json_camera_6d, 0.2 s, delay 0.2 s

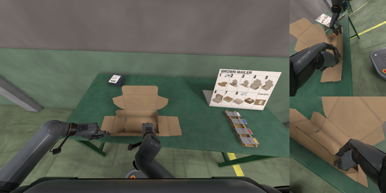R 6 233 606, 0 60 80, -1 -80 60, 0, tips 17 37 123, 24 51 125, 6 51 123, -13 51 121. L -277 235 574, 13 61 78, -93 35 -12, 0, tips 35 -77 94, 30 -110 120, 6 -40 65, -13 -37 59. Base. Head 0 49. Camera 667, 0 -66 -75
{"right": {"position": [0.006, 0.233, 0.606], "rotation": [-1.000, 0.010, -0.012, -0.015, -0.798, 0.602], "gripper": 0.000, "thumb": [0.017, 0.037, 0.123], "index": [0.024, 0.051, 0.125], "middle": [0.006, 0.051, 0.123], "ring": [-0.013, 0.051, 0.121]}, "left": {"position": [-0.277, 0.235, 0.574], "rotation": [0.342, 0.709, -0.617, -0.930, 0.348, -0.116], "gripper": 0.000, "thumb": [0.035, -0.077, 0.094], "index": [0.030, -0.110, 0.120], "middle": [0.006, -0.040, 0.065], "ring": [-0.013, -0.037, 0.059]}, "base": [0.000, 0.000, 0.000], "head": [-0.002, 0.852]}

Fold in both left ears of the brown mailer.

{"right": {"position": [0.006, 0.235, 0.610], "rotation": [-1.000, 0.013, -0.010, -0.017, -0.794, 0.608], "gripper": 0.000, "thumb": [0.021, 0.066, 0.110], "index": [0.023, 0.033, 0.116], "middle": [0.006, 0.047, 0.121], "ring": [-0.012, 0.046, 0.119]}, "left": {"position": [-0.274, 0.267, 0.610], "rotation": [0.378, 0.696, -0.611, -0.916, 0.375, -0.139], "gripper": 0.000, "thumb": [0.036, -0.077, 0.095], "index": [0.029, -0.110, 0.120], "middle": [0.006, -0.040, 0.065], "ring": [-0.013, -0.037, 0.060]}, "base": [0.000, 0.000, 0.000], "head": [-0.005, 0.854]}
